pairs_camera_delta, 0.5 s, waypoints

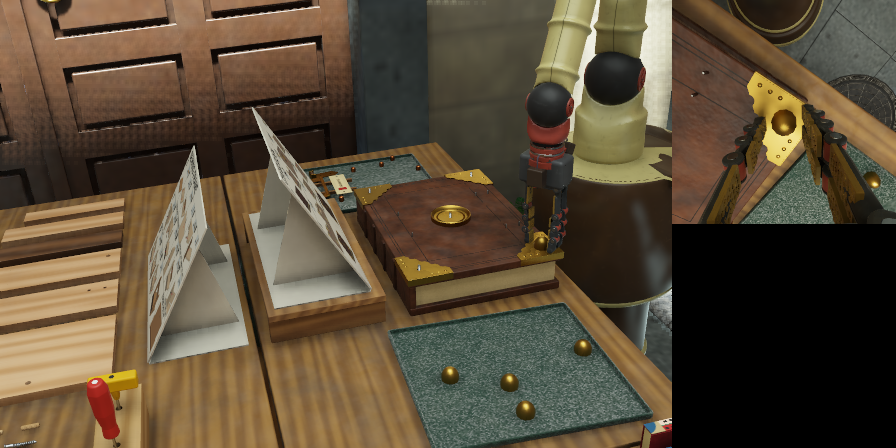R 415 25 1502, 8 88 46, 75 25 -61, 42. Base. Camera 1720, -7 -88 -46

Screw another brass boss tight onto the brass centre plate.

position x=-2 y=-35 z=-25 rotation rx=-1.0 ry=-9.8 rz=-5.0 | base forward=+0 left=+0 turn_left=+0.0
